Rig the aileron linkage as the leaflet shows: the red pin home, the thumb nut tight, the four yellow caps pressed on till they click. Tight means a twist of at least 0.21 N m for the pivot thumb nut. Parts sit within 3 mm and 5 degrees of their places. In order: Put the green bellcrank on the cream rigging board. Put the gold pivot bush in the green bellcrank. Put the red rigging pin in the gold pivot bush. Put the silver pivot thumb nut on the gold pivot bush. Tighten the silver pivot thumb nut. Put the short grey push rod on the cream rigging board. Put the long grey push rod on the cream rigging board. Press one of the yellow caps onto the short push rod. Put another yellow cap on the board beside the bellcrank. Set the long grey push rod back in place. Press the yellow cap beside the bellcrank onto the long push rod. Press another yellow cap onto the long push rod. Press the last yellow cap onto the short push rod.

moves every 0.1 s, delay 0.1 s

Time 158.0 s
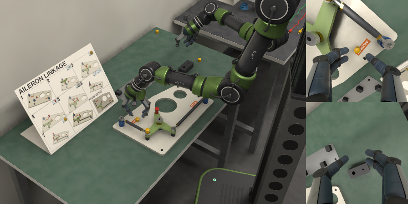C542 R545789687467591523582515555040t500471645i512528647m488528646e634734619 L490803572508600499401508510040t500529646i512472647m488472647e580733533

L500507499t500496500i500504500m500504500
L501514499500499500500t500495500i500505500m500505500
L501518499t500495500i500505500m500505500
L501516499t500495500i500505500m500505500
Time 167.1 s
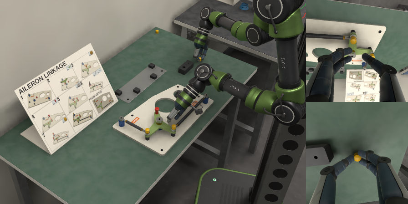C542 R569809689504600507557492582008t500486645i512511647m488511646e625735630 L527788550465593512444490418023t500521645i512480647m488480647e623729503

R489459457500488500500t500508497i500492497
R486465446500485500500t500510496i500491496m500493497
R485475437500483500500t500511496i500490496m500492497
R486482433500482500500m500491497
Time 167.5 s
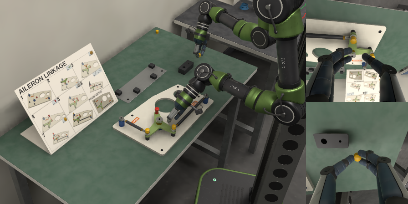C542 R565796675503600508545491589008t500486645i512510646m488511646e632734624 L527788550465593512444490418023t500521645i512480647m488480647e623729503

R489488431500481500500
R492492430500480500500
R496495430499480500500
R500498429499480501500
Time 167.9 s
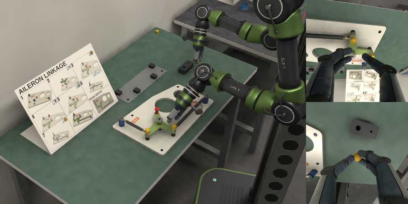C542 R561792652502599510523490597007t500486645i512510647m488511646e641733623 L527788550465593512444490418023t500521645i512480647m488480647e623729503

R505499429499480501500
R510500429500481500500
R514501430500483500500
R516502432500484500500
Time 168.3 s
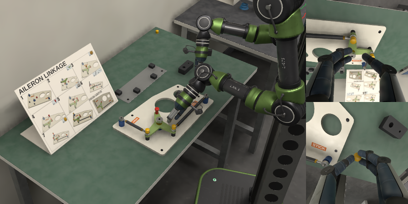C542 R563791628500599511501489599007t500486645i512510647m488511646e649732630 L527788550465593512444490418023t500521645i512480647m488480647e623729503

R517505438499487500500
R515509448499490500500
R511512465499494500500
R506514480
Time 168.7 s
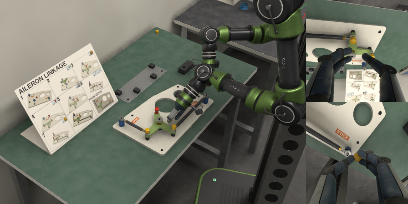C542 R568793608498599512486488598007t500486645i512510646m488511646e650731639 L527788550465593512444490418023t500521645i512480647m488480647e623729503

R503510492
R501506497t500507497i500493497m500494497
hold
hold
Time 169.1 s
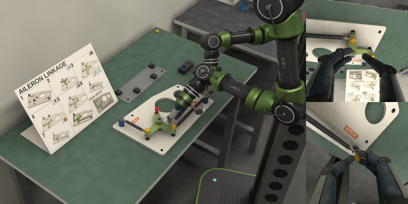C542 R569796604498599511485489598008t500486645i512510647m488511646e650731639 L527788550465593512444490418023t500521645i512480647m488480647e623729503

hold
R501501500499499501500
R502503501
R502505501499499501500
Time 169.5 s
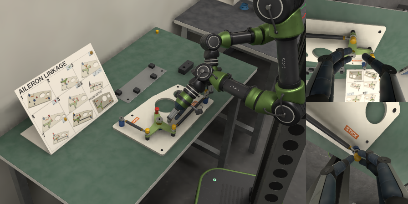C542 R569797604497599510484489598008t500486645i512510646m488511646e650731639 L527788550465593512444490418023t500521645i512480647m488480647e623729503

R502506500
R501507500
R501508500
R500509500
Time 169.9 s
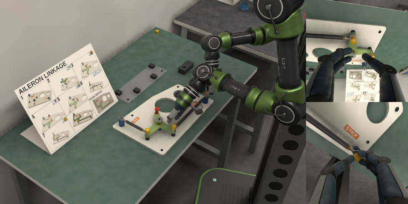C542 R569799605497599510484490598008t500486645i512510646m488511646e651731639 L527788550465593512444490418023t500521645i512480647m488480647e623729503

R500509500
R500507499
R501507500t500508497i500492497
Rt500509497i500491497m500492497
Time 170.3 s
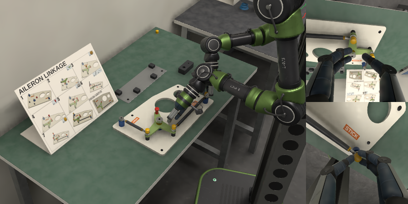C542 R569801605497599510484490598007t500487644i512510646m488512646e650731639 L528788550465593512444490418023t500521645i512480647m488480647e623729503

Rt500509497i500490497m500490497
Ri500490496
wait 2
R500501500t500505498i500495498m500495498 L500489500500499500500
R500496500t500501500i500500501m500500501 L500477499500497500500
R500488500499498501500t500499500i500501500m500502500 L498458496500494500500
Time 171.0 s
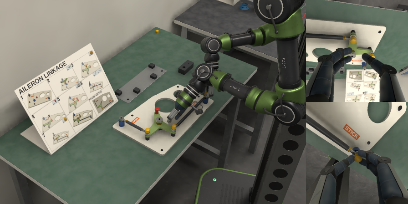C542 R569801605497599510484490598007t500487644i512511646m488512646e650731639 L528787550465593512445490417023t500521645i512480647m488480647e623729503

R500477501498496504500t500497500i500502500m500502500 L496444491500491499500
R499461504494490513500t500497499i500503499m500503499 L493435483501489499500
R499451509490484523500t500492500i500511500m500508500 L490434475502486500500
R496448515488479532500t500488501i500515500m500513500 L487439465501485500500
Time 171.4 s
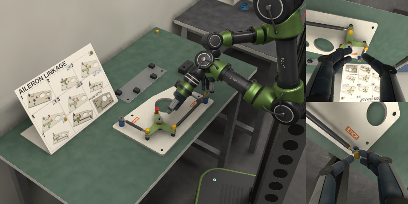C542 R569792605488599505477492597014t500483644i512514646m488515646e658729639 L526768546464593509453491412023t500521645i512480647m488480647e622730507

R494450519490477537500m500512500 L483445457500483501500
R489453524497475539500t500493501m500508500 L479455448498482501500
R484456529506475539500i500503500 L475464441497482501500
R478458536518475533500 L472474436496483501500
